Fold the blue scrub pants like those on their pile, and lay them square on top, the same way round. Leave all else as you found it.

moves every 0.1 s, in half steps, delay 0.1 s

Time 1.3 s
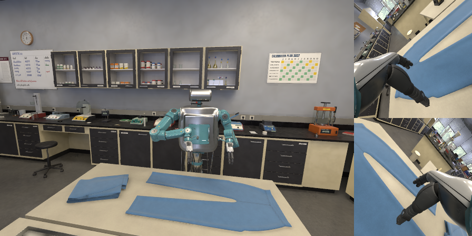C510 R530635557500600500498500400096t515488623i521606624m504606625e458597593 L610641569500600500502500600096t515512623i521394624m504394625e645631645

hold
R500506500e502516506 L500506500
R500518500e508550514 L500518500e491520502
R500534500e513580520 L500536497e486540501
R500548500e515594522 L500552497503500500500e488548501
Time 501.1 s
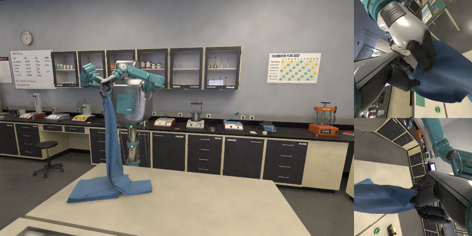C510 R378512546517591462594496533001t515536625i522552626m505554627e310486609 L383511533504597475595504532001t514467624i523451625m508449627e465486583

R487512500 L489512499
R480516498 L483518498
R478518497 L482520496
R479518499 L480522498
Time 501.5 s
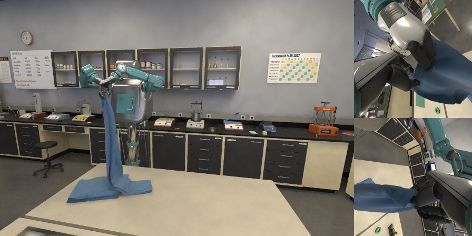C510 R374515546517591462594496533001t515536625i522552626m505554627e307489610 L380514532504597475595504532001t514467624i523451625m508449627e463487582

R477520500 L479524499
R474522500 L478524497
R473524498500502500500 L475526497
R472524497 L473528495
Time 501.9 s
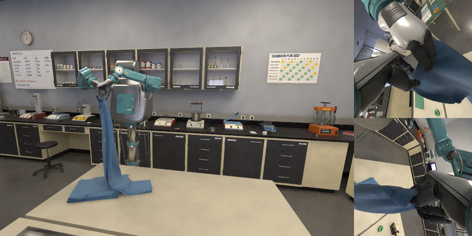C510 R370520545517591462595496532001t515536625i522552626m505554627e303492611 L375519532504597475595504532001t514466624i523451625m508449627e459489581

R472524497 L473528495
R470526498 L472530497500502500500
R469528499 L471530495
R469528499 L469532496497502500500
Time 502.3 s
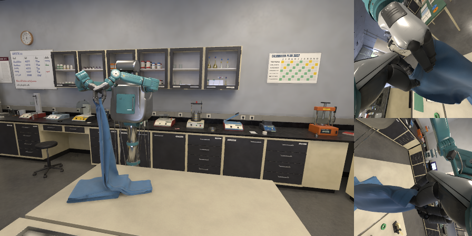C510 R364526545517591462595496532001t515536625i522552626m505554627e299496612 L369525531504597475595504531001t514466624i523451625m508449627e454492579

R468528498499502498500 L469532496
R468528498 L469532496
R468530498e481510508 L469532496
R468530498 L469532496
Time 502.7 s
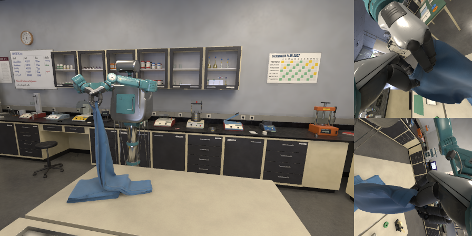C510 R357532544517591461595496531001t515536625i522552626m505554627e296499614 L362531530504597474595504531001t514466624i523451625m508449627e448495579

R468530498 L469532496
R468530498 L469534496
R468528498498502501500 L469534496499502498500
R468528498 L471532495
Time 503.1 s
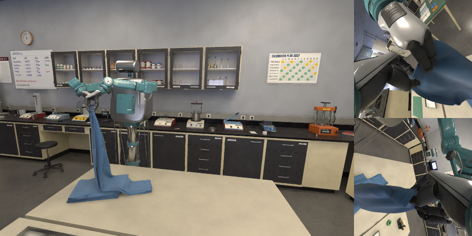C510 R350539543517591461595496531001t515536625i522552626m505554627e293503615 L356538529504597474595504530001t514467624i523451625m508449627e442498579

R470528498 L471530495e471506502
R470526498 L471530495
R470526498 L472528497
R472524497 L475528497
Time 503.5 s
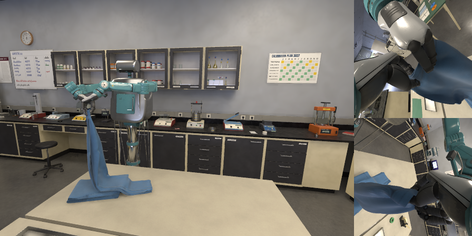C510 R345544543516591461595496531001t515536625i522552626m505554627e291505616 L350543529504597474595504530001t514467624i523451625m508449627e436499579

R473522498 L475526497
R476522499 L476526496
R476522499 L476526496
R479518499500502500500 L479522496
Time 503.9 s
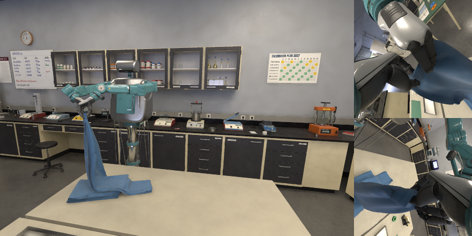C510 R340549542516591461595496531001t515536625i522552626m505554627e290508617 L345548528504597474595504530001t514467624i523451625m508449627e430502580

R479516499 L482520496
R482516499 L485518497
R484514500 L488516497
L492510499497502500500
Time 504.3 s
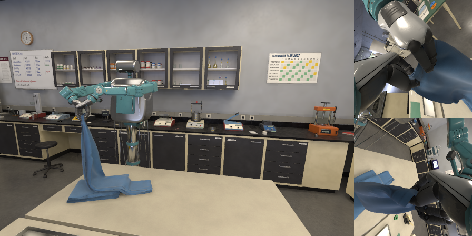C510 R335554542516591461595496530001t515536625i522552626m505554627e290510618 L340553528504597474595504530001t514467624i523451625m508449627e424504582

R496500501
hold
hold
hold
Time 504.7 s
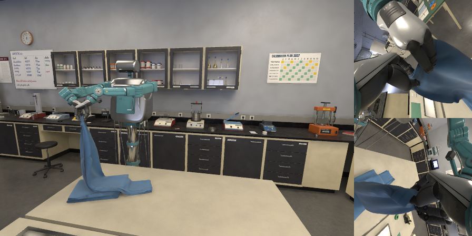C510 R335554542516591461595496530001t515536625i522552626m505554627e289510618 L340553528504596473595504529001t514467624i523451625m508449627e423504582

hold
hold
hold
hold
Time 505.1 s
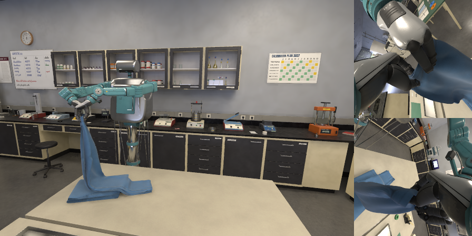C510 R335554542516591461595496530001t515536625i522552626m505554627e289510618 L340553528504596473595504529001t514467624i523451625m508449627e423504582

hold
hold
hold
hold
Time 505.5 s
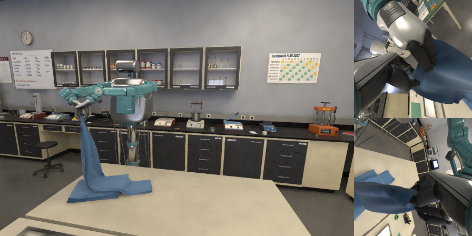C510 R335554542516591461595496530001t515536625i522552626m505554627e289510618 L340553528504596473595504529001t514467624i523451625m508449627e423504582

hold
Lt505470488
Lt504476491i497514493m497509494
Lt502495497i499494500m497493498
Lt502513500i500479501m498475500
Lt502519500i500476500m499479499
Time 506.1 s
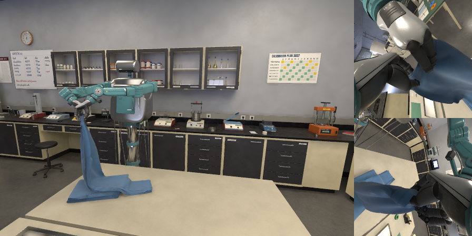C510 R335554542516591461595496530001t515536625i522552626m505553627e289510618 L340553527504596473595504529005t513466623i521446626m505445626e423504582

Lt501522501i499479499m499484499
Lt500511501i499486499m499491499
Lt500503500i500494499
Lm500497500
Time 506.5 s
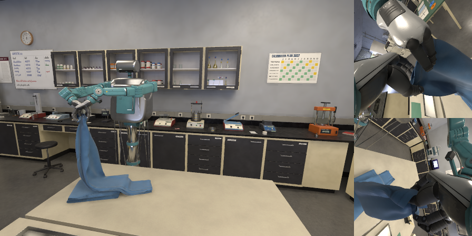C510 R335554542516591461595496530001t515536625i522552626m505553627e289510618 L340553527504596473596504529048t515486624i521422625m504424625e423504582

Li500501500
L500500500
hold
hold
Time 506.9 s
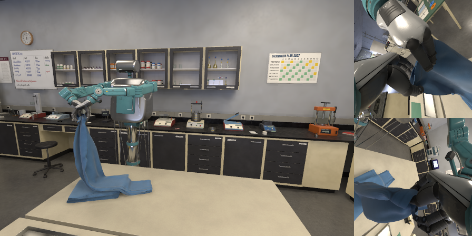C510 R335554542516591461595496530001t515536625i522552626m505553627e289510618 L340553527504596473596504529047t515485624i521422625m504422625e423504582

hold
hold
L500492500
L500482500
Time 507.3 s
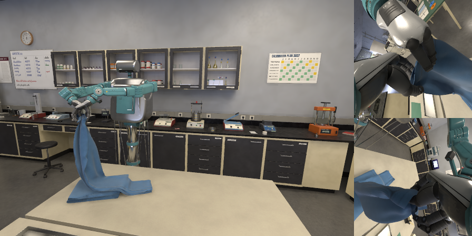C510 R335554542516591461595496530001t515536625i522552626m505553627e289510618 L340553527504596473596504529047t515485624i521423625m504422625e423504582

L502474499
L502472499
L502472499
L502470499
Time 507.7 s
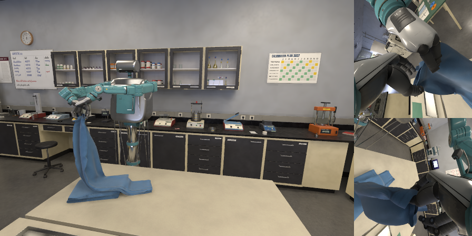C510 R335554542516591461595496530001t515536625i522552626m505553627e289510618 L340547527504596473596504529047t515485624i521423625m504422625e424502581

L503470498
L504472499
R499500498 L504474499
R499502498 L506476498
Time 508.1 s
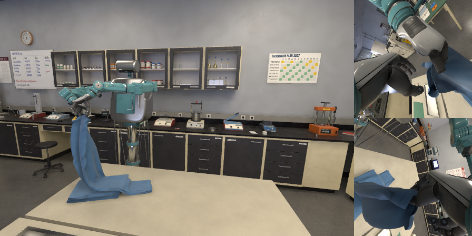C510 R335554542516591461595496530001t515536625i522552626m505553627e289510618 L341542527504596473596504529047t515485624i521423625m504422625e424499581

R499502498 L507482499
R497502500 L508488501
R496504498 L514494502503500500500
R496504498 L525500503503502500500
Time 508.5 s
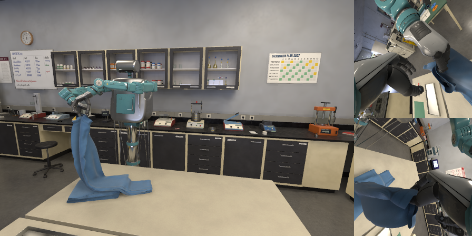C510 R334555541516591461595496530001t515536625i522552626m505553627e290510618 L342538527504596473596504529047t515485624i521423625m504422625e426498581

R497504500 L543504507503504500500e548498490
R497504500 L558504513504504502500
R496506498 L572504517506504501500
R496506498 L582506520506504501500
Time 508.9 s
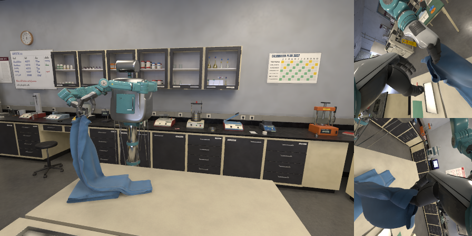C510 R333556541516591461595496530001t515536625i522552626m505553627e290511618 L352539528503597475596504527047t515485624i521423625m504422625e435498579

R496504498 L587506520506504501500
R496504498 L591508522
R496506498 L591510522506504501500
R493506498 L589510522e585504520
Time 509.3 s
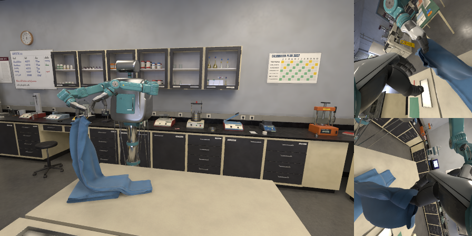C510 R332557540516591461595496530001t515536625i522552626m505553627e291511618 L370540533502598478597504525047t515485624i521423625m504422625e455500580

R493506498 L586510519507502502500
R493506498 L583514518507502502500
R495508497498502501500 L582520520508502504500
R495506497 L582524520508500504500
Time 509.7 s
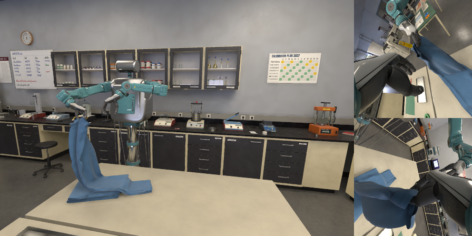C510 R331559540516591460595496529001t515536625i522552626m505553627e292512617 L391544538499598482597505523047t515485624i521423625m504422625e476503587

R496506498 L583528518508500504500
R494506499 L583530518508500504500
R493506498 L582534520507500502500
R495506497 L580536518507500502500
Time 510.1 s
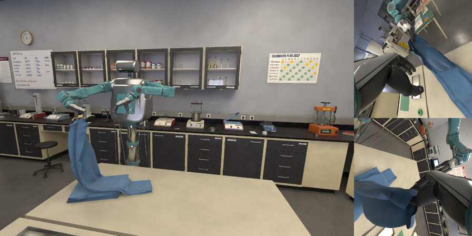C510 R330561539515590460596497529001t515536625i522552626m505553627e292512617 L408550542496599487597507524047t515485624i521423625m504422625e490506596

R496506498 L579538519507500502500e552500546
R496506498 L578540518505502503500
R496506498 L575540517505502503500
R496506498 L573540519507500502500
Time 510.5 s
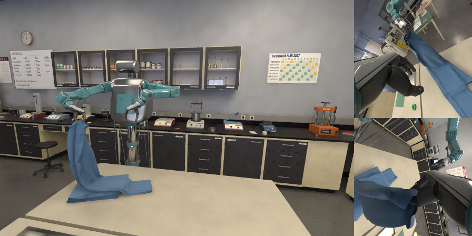C510 R329562539515590460596497529001t515536625i522552626m505553627e293513617 L424558546494599491597508523047t515485624i521423625m504422625e499506605

R496506498 L572540517507500502500
R496504498 L568538515505500503500
R496504498 L562538514504500502500
R496504498 L560536514504500502500
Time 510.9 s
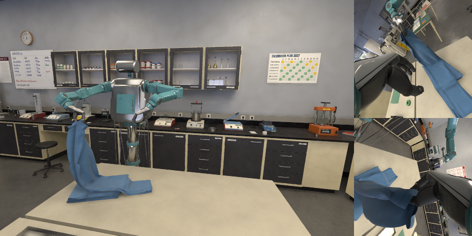C510 R328563538515590460596497529001t515536625i522552626m505553627e294513616 L437565549491599495597510524047t515485624i521423625m504422625e504507611

R496504498 L554532513504500502500
L548528513504500502500
R498502501 L533520510
hold
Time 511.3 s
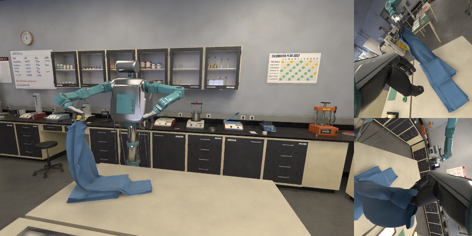C510 R328564538515590460596497529001t515536625i522552626m505553627e295513616 L448572552490599497597510524047t515485624i521423625m504422625e507507617

L503502500
R499498498
hold
hold
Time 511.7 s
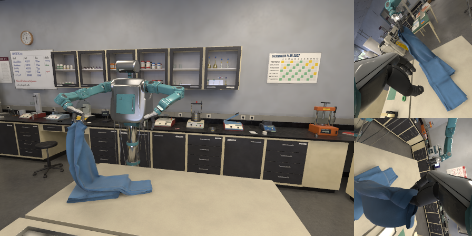C510 R327564538515590460596497529001t515536625i522552626m505553627e295513616 L449573552490599497597510524047t515485624i521423625m504422625e508507617

hold
hold
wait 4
L500502500
L500504500
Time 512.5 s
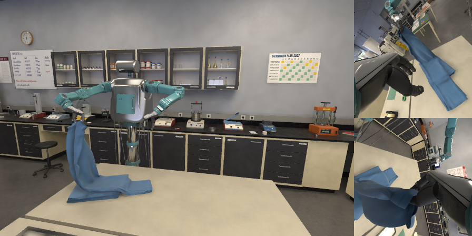C510 R327564538515590460596497529001t515536625i522552626m505553627e295513616 L449573552490599497597510524047t515485624i521423625m504422625e507507617

Re493498501 L500508500e500510500
R500498500 L500512500e499516498
Re493506501 L500514500e498520501
Re494510502 L500514500e498522501
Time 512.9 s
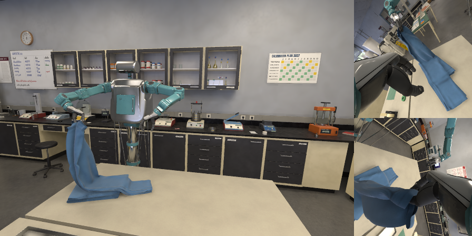C510 R327564538515590460596497529001t515536625i522552626m505553627e294514616 L448575552490599497597510524047t515485624i521423625m504422625e507510617

Re494514502 L501518502e500524503
R500496500499500498500e491512502 L500522503e500526500
Re491512502 L500526500e500530500
Re493514501 L500526500e500532500
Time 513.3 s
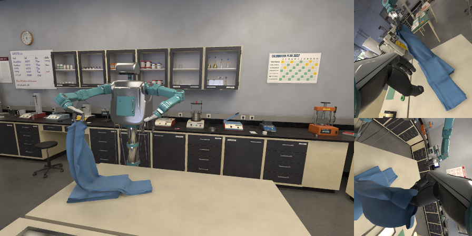C510 R327564538516590460596496529001t515536625i522552626m505553627e293517616 L448580552490599497597510524047t515485624i521423625m504422625e507515617

R500498500500500500500e493516501 L500528500e500534500
Re493518501 L500532500e500536500
Re494518499 L500534500e500540500
Re494518499 L500536500e500540500
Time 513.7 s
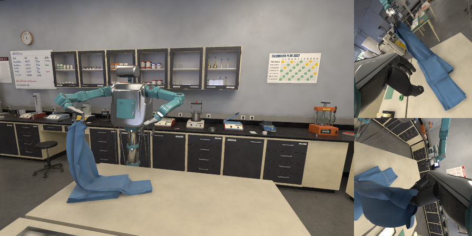C510 R327564538516590460596496529001t515536625i522552626m505553627e292519616 L449585552490599498597510524047t515485624i521423625m504422625e507521617

Re494520499 L500538500e500542500
Re494520499 L500540500e500544500
Re496520498 L498542501e500544500
Re496520498 L498544501e500544500
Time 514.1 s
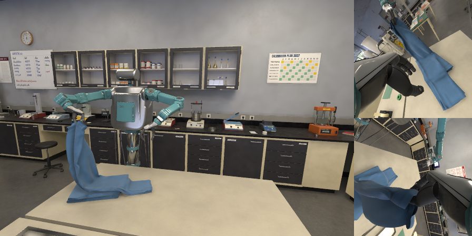C510 R327564538516590460596496529001t515536625i522552626m505553627e290525616 L448595552490599497597510524047t515485624i521423625m504422625e507532617

Re496520498 L500544500e500546500
Re498522497 L500544500e500548500
R500496500e499522496 L501546502e500550500
Re499522496 L501548502e500550500
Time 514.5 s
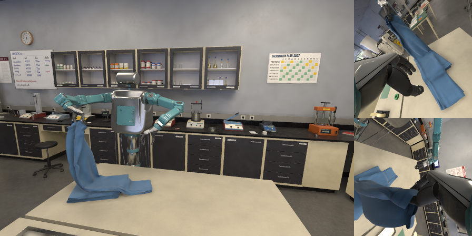C510 R327564538516590460596496529001t515536625i522552626m505553627e290528616 L448603552490599498597510524047t515485624i521423625m504422625e507539617

Re500522497 L500548500e500550500
Re500520497 L500548500e499548498
Re502518496 L500544500e499544498
Re502518496 L500538500e500540500
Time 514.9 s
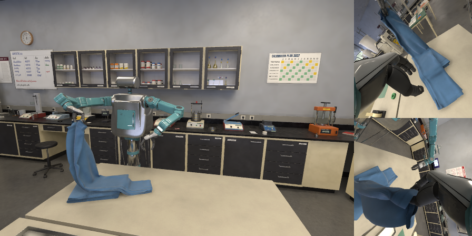C510 R327564538516590460596496529001t515536625i522552626m505553627e290534615 L448614552490599498597510524047t515485624i521423625m504422625e507552618

Re502518496 L500536500e500540500
Re502518496 L501538502e500540500
Re502516496 L500536500e502538499
Re503518495 L500540500e500540497
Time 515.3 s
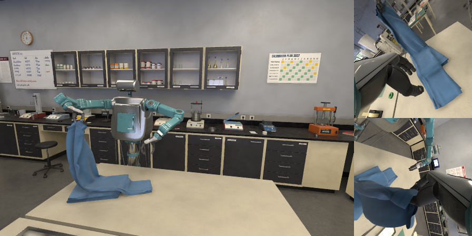C510 R327564538516590460596496529001t515536625i522552626m505553627e290537614 L448622552490599498597510524047t515485624i521423625m504422625e507560618

Re503518495 L500540500e502542499
Re506518495 L500542500e502544499
Re506520495 L500544500e502546499
Re508520494 L500546500e502546499
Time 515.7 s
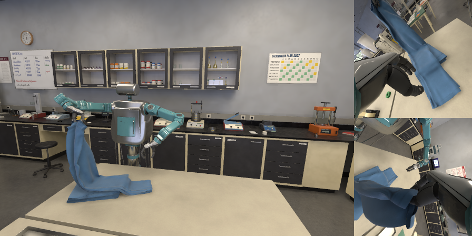C510 R327564538516590460596496529001t515536625i522552626m505553627e291540613 L448630552490599498597510524047t515485624i521423625m504422625e508567618

Re508520494 L500542500e502546499
R500500500e509520493 L500540500e502544499
Re511518494 L501540502e502542499
Re511516494 L500538500e502540499
